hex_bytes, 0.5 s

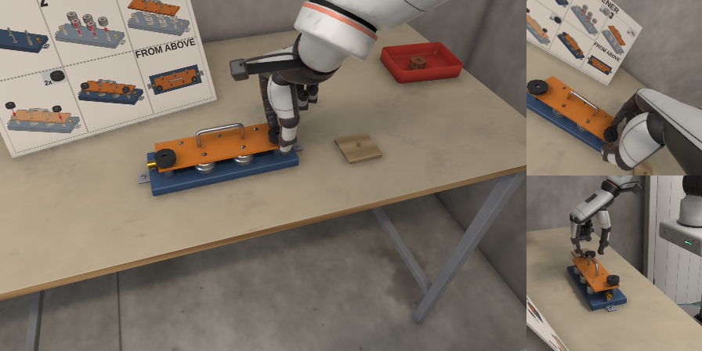R 26 433 528, 0 100 0, -27 0 96, 26, tips 22 33 177, 22 100 178, 8 62 105, -14 57 94, -30 55 85. Camera 507, 0 72 70, 100 0 0

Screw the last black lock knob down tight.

800800800800800800FFF7FC8677F58007B07FD8027FD7EE800800800800800800
